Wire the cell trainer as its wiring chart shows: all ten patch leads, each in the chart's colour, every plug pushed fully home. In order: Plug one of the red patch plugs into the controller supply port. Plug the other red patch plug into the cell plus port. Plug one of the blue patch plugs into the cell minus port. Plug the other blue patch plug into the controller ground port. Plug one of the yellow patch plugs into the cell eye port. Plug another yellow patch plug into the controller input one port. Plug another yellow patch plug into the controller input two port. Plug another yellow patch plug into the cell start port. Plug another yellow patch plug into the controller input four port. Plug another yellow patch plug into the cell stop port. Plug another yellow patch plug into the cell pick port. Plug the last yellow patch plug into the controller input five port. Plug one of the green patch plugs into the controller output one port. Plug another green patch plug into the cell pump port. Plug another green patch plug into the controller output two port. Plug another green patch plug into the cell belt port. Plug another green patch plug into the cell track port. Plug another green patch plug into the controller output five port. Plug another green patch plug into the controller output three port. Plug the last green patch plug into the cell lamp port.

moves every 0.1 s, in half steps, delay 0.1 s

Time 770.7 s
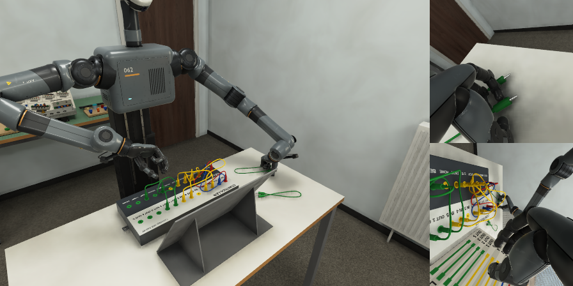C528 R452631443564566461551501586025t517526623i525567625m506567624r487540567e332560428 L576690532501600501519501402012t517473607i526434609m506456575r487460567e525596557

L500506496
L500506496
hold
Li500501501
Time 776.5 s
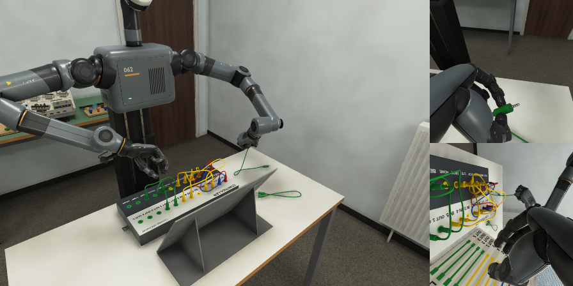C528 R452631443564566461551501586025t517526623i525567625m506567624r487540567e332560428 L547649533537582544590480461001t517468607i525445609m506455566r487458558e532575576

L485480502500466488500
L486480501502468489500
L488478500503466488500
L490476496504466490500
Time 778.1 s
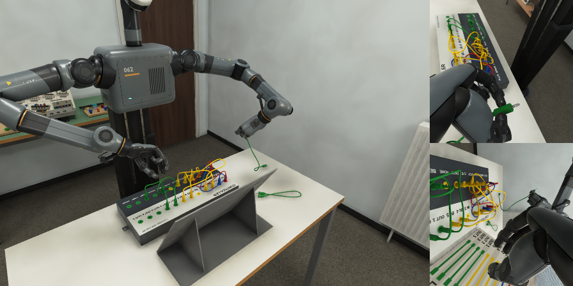C528 R452631443564566461551501586025t517526623i525567625m506567624r487540567e332560428 L537628529482572567578469555001t517468607i525445609m506455566r487458558e531568583

L506476483496468514500
L505476480496468514500
L506476478496468514500
L509476477496468514500
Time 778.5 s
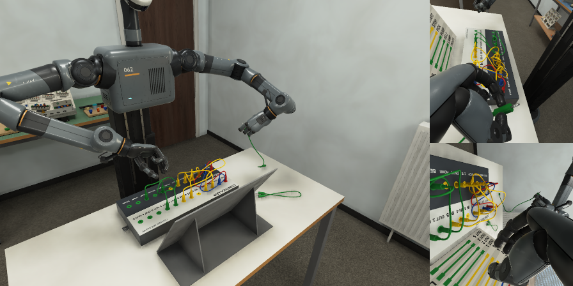C528 R452631443564566461551501586025t517526623i525567625m506567624r487540567e332560428 L537623525459571558565478573001t517468607i525445609m506455566r487458558e530569584

L509476477495468516500
L511474479493468515500
L510472480493468515500
L510470480492468514500
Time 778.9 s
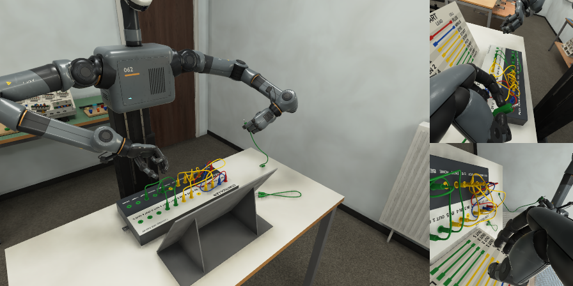C528 R452631443564566461551501586025t517526623i525567625m506567624r487540567e332560428 L538618520441568545550486586001t517468607i525445609m506455566r487458558e529570586

L510472480490468513500
L511472479489468514500
L514472478487468513500
L516470477488468512500
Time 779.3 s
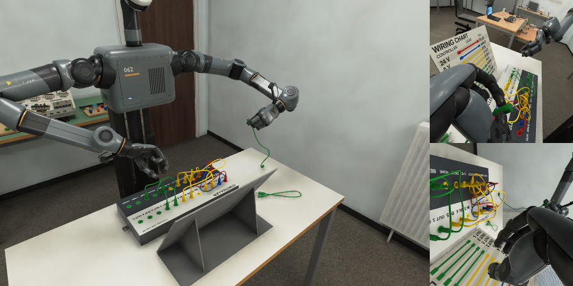C528 R452631443564566461551501586025t517526623i525567625m506567624r487540567e332560428 L540611514425562521525498597001t517468607i525445609m506455566r487458558e527569590

L516468477490470513500
L514470478490474513500
L510476483491478511500
L508482486493482507500
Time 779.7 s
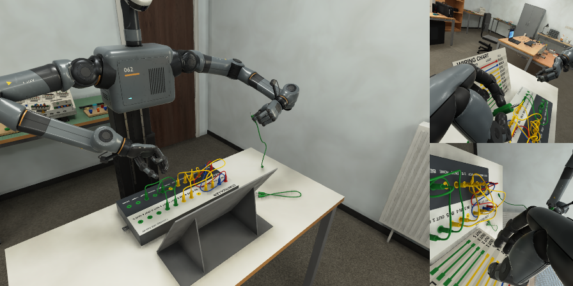C528 R452631443564566461551501586025t517526623i525567625m506567624r487540567e332560428 L543604509417556499503507600001t517468607i525445609m506455566r487458558e525570593

L506488490495486504500
L501494494
L501498498499498502500
L500500500
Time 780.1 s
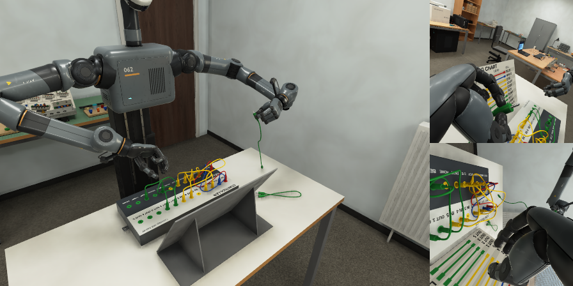C528 R452631443564566461551501586025t517526623i525567625m506567624r487540567e332560428 L544601506416553488493511599001t517468607i525445609m506455566r487458558e523570595

hold
hold
hold
hold
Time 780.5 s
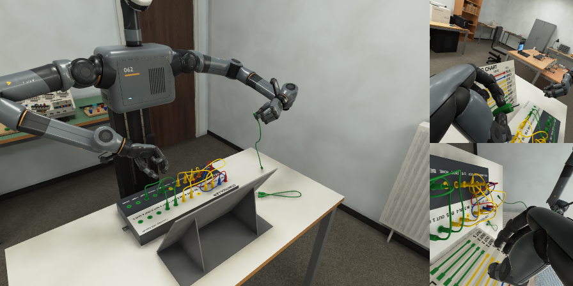C528 R452631443564566461551501586025t517526623i525567625m506567624r487540567e332560428 L544601506415552488493511599001t517468607i525445609m506455566r487458558e523570595

hold
hold
hold
hold
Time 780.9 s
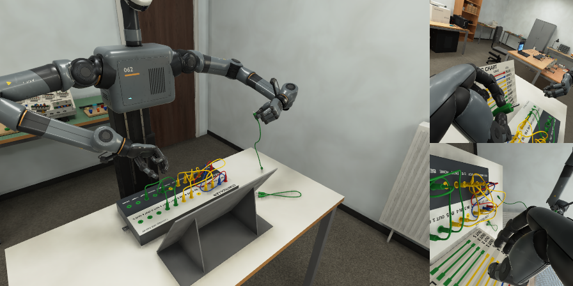C528 R452631443564566461551501586025t517526623i525567625m506567624r487540567e332560428 L544601506415552488493511599001t517468607i525445609m506455566r487458558e523570595

hold
hold
hold
Lt500497499i500504497
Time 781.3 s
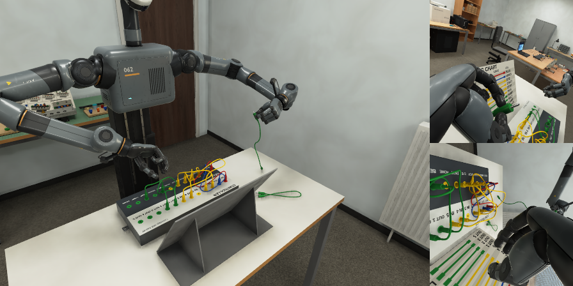C528 R452631443564566461551501586025t517526623i525567625m506567624r487540567e332560428 L544601506415552488493511599001t517468607i525445609m506455566r487458558e523570595

hold
hold
R500498500 L500496500
R500486500e500486500 L500486500e499490502
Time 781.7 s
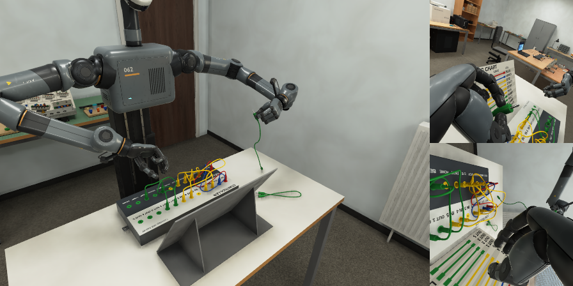C528 R452631443564566461551501586025t517526623i525567625m506567624r487540567e332560428 L544601506415552488493511599001t517468607i525445608m506455566r487458558e523570595

R500470500e500470500 L500472500e499474502
R500456500e500456500 L499456502e499462502
R499450502e500450500 L499450502e499456502
R499452502e500452500 L498452499e500454500
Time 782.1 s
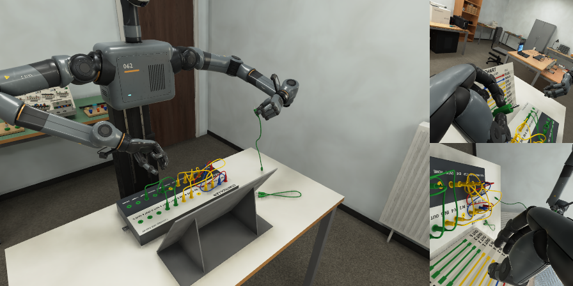C528 R452625443564566461551501586025t517526623i525567625m506567624r487540567e332554428 L545595506415552488493511599001t517468607i525445608m506455566r487458558e523565595

R500456500e500456500 L500454500e500454500
R501456498e500456500 L500456500e500456500
R500454500e500454500 L500454500e500456500
R500456500e499456502 L500456500e500456500
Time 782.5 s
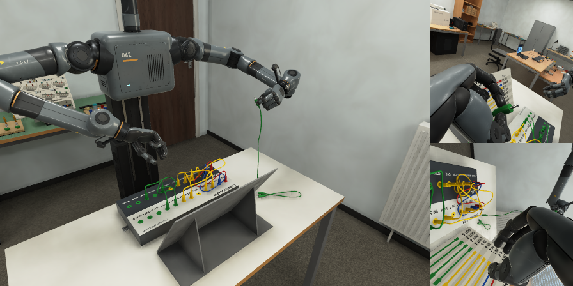C528 R452615443564566461551501586025t517526623i525567625m506567624r487540567e332543428 L544585506415552488493511599001t517468607i525445608m506455566r487458558e523555595

R498462499e499460502 L500460500e500458500
R499472502e500470500 L500472500e501464498
R500486500 L500486500
hold
